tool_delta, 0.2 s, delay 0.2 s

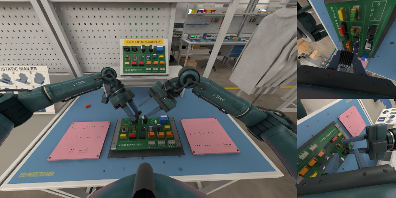R -12 299 303, -67 74 4, -66 -62 42, 46. L -60 344 307, 54 74 -41, 33 26 91, 35. Base. Camera 479, 0 63 78, 100 0 0

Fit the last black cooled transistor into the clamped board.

R501502522501500500481 L500500500500500500465 B500500500
